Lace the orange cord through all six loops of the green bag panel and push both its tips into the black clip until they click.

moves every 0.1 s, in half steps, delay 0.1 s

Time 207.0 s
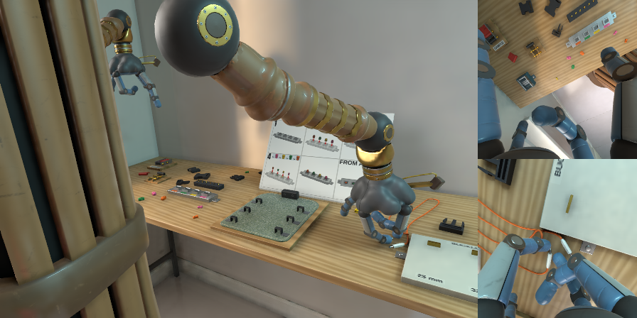C516 R581604409522597511412525459012t500470678i474500614m500501672r360500661e487488353 L400521528500600500594500465195t500610679i644500659m500390679r526500614e384484431

R499500497
hold
hold
R498502499m501500501
hold
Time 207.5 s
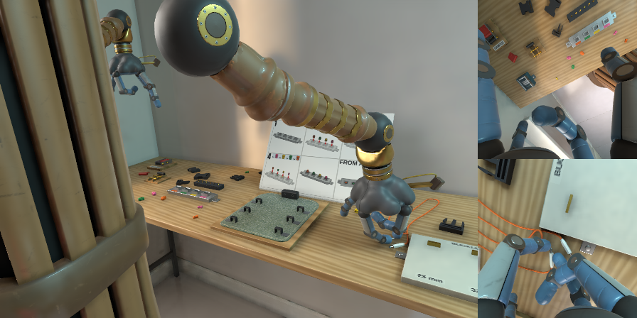C516 R581604409522597511412525459011t500470678i474500614m500501672r360500661e487488353 L400521528500600500594500465195t500610679i644500659m500390679r526500614e384484431

R499498497t500501500m501502502
Rt500503498m501503503
Rt500501500m501505503
R500500500t500499500
Rm500506502
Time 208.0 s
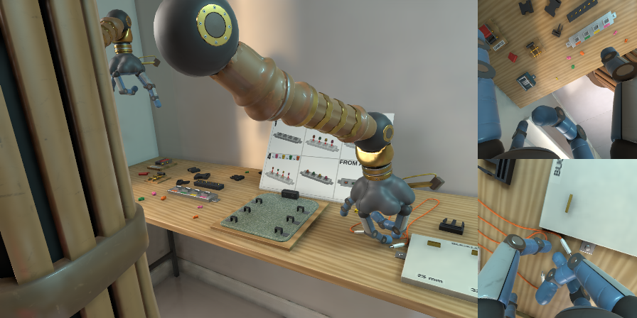C516 R581604409522597511412525459009t500471677i474500614m500500672r360500661e487488353 L400521528500600500594500465195t500610679i644500659m500390679r526500614e384484431

Rm500507503
Rm499507502
R499500497m498506503
Rm498505503
Rm498502503
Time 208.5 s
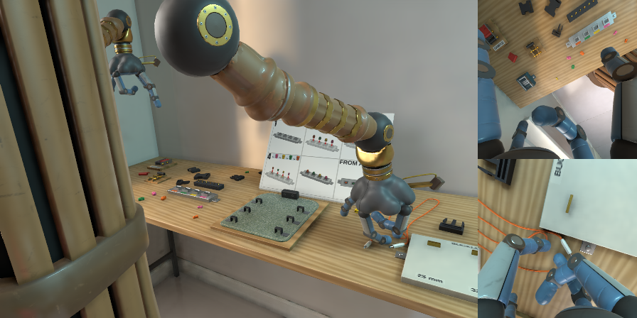C516 R581604409522597511412525459014t500470677i474500614m500503672r360500661e487488353 L400521528500600500594500465195t500610679i644500659m500390679r526500614e384484431

Rm498498501
Rm499495500
hold
Rm501497500
Rm502501501
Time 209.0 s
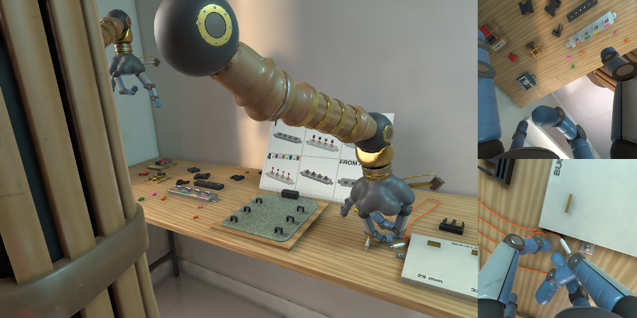C516 R581604409522597511412525459009t500470677i474500614m499498672r360500661e487488353 L400521528500600500594500465195t500610679i644500659m500390679r526500614e384484431

Rm503504501
Rm504508502
Rm503508502
Rm501508502
Rm498507502
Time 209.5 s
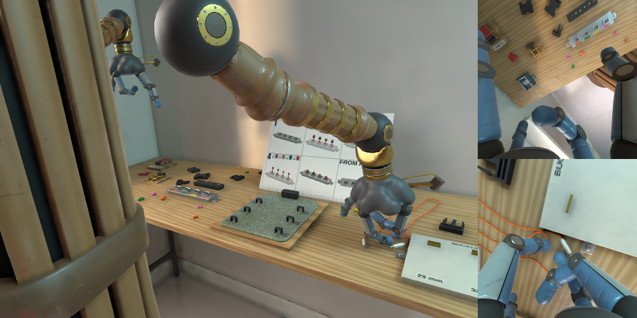C516 R581604409522597511412525459012t500470677i474500614m502501672r360500661e487488353 L400520528500600500594500465195t500610679i644500659m500390679r526500614e384484431

Rm495505503
Rm493502503
Rm493495500
Rm494492498
Rm498492498
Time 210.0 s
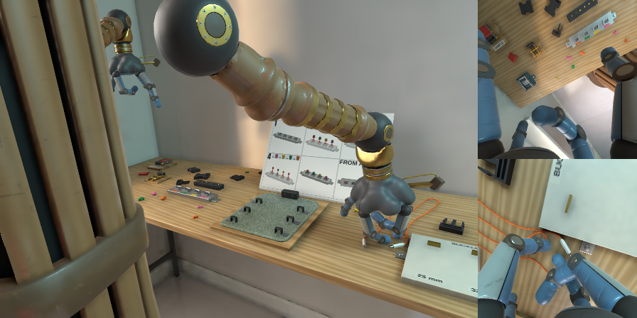C516 R581604409522597511412525459011t500470677i474500614m496501672r360500661e487488353 L400521528500600500594500465195t500610679i644500659m500390679r526500614e384484431

Rm503496499
Rm505502501
Rm504505502
hold
Rm501503501
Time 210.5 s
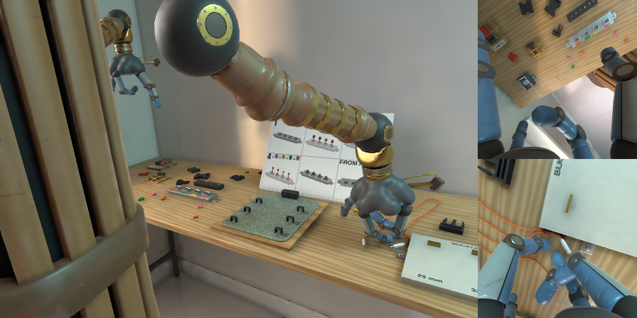C516 R581604409522597511412525459009t500470677i474500614m499499672r360500661e487488353 L400520528500600500594500465195t500610679i644500659m500390679r526500614e384484431

Rm501503501
Rm502504501
Rm502505502
Rm502505502
hold
Rm500504503
Rm499503504
Rm498500503
R498496499m497499502
R500490500m496500502
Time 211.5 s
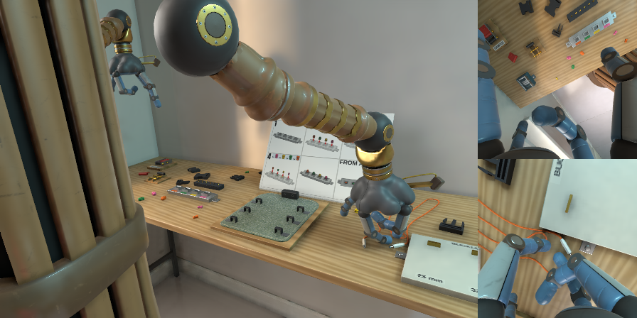C516 R581604409522597511412525459012t500470677i474500614m501501673r360500661e487488353 L400520528500600500594500465195t500610679i644500659m500390679r526500614e384484431

R500482500500502500500m497500500
R498474499m500500499
R491476501500508500500m502500498
R482486501500520500500m503500499
R478490502500526500500
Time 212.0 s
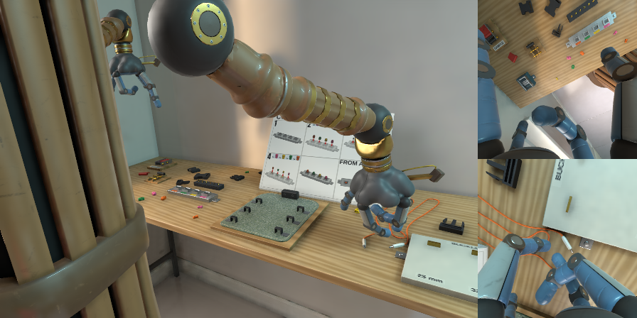C516 R580599409523597510411525462011t500470677i474500614m498501673r360500661e485488351 L400520528500600500594500465195t500610679i644500659m500390679r526500614e384484431

R477492504500524500500
R480492503500524500500
R478496502500526500500
R479500498500526500500
R482502497500524500500
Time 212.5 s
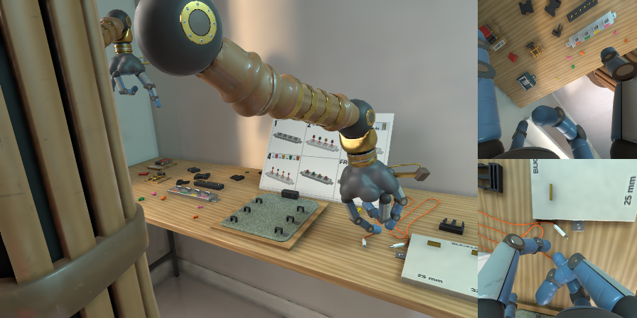C516 R575597410524597504404525485011t500470677i474500614m500501673r360500661e481487350 L400521528500600500594500465195t500610679i644500659m500390679r526500614e384484431

R484502498499524502500
R484502498499526502500
R484502498500526500500
R482502497500524500500
R484502498500520500500
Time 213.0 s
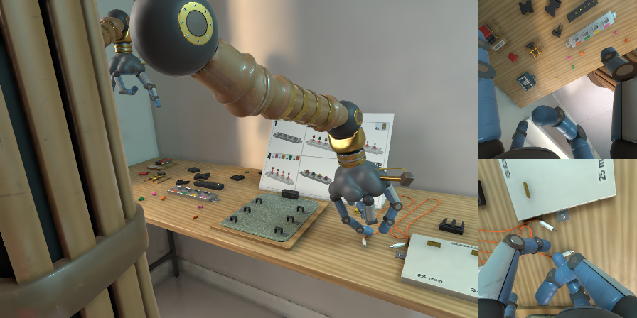C516 R570598410524597498403524509011t500470677i474500614m500501673r360500661e480487350 L400521528500600500594500465195t500610679i644500659m500390679r526500614e384484431

R488502497500516500500
R494500498500510500500
hold
hold
hold
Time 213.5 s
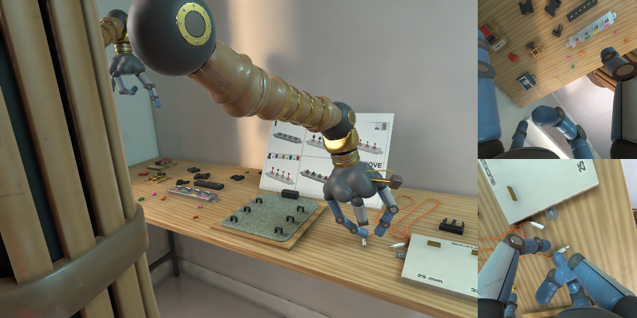C516 R567598409524597495405524521011t500470677i474500614m500501673r360500661e480487350 L400521528500600500594500465195t500610679i644500659m500390679r526500614e384484431

R496500499500502500500
R494502500500506500500
R493504501500510500500
R492504503500512500500
R490504503500512500500
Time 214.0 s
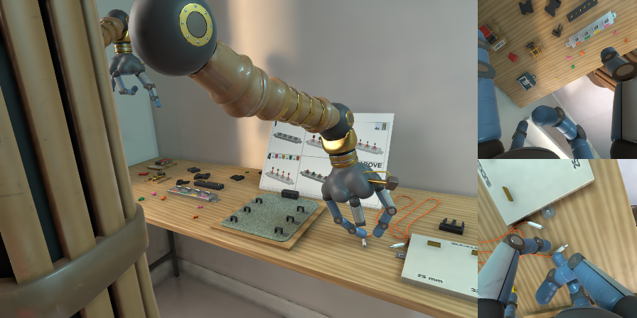C516 R566599410524597494407524526011t500470677i474500614m500501673r360500661e480487350 L400521528500600500594500465195t500610679i644500659m500390679r526500614e384484431

R489506500500512500500
R492506499500508500500
R494508500500504500500
R496506500
R498504499
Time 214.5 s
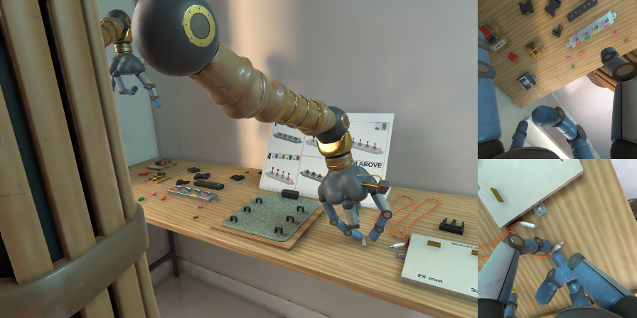C516 R564601410523597492409525533011t500470677i474500614m500501673r360500661e480487351 L400521528500600500594500465195t500610679i644500659m500390679r526500614e384484431

hold
R499502497
hold
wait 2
R500500500
R500502500
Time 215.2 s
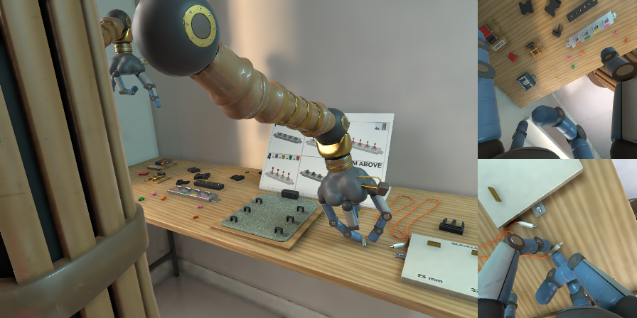C516 R564602410523597492409525533011t500470677i474500614m500501673r360500661e481487352 L400521528500600500594500465195t500610679i644500659m500390679r526500614e384484431

R501502498
R501502498
R500502500
R498502499
R499502497
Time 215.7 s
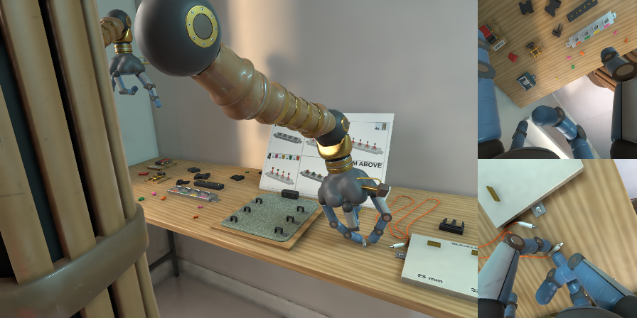C516 R564603411523597492409525533011t500470677i474500614m500501673r360500661e481487352 L400521528500600500594500465195t500610679i644500659m500390679r526500614e384484431

hold
hold
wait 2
R500500500
hold
R499500497
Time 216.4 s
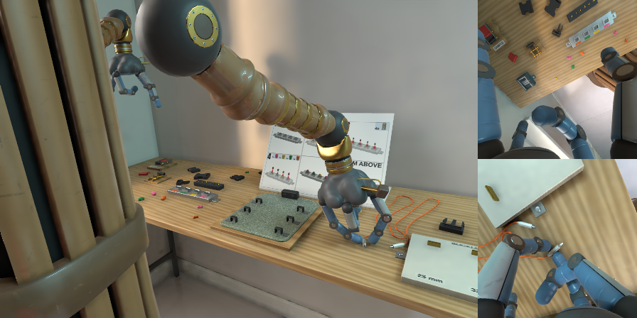C516 R564603411523597492409525533011t500470677i474500614m500501673r360500661e481487352 L400521528500600500594500465195t500610679i644500659m500390679r526500614e384484431

R499500497
hold
hold
R499502497
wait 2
R500500500m500501500
hold
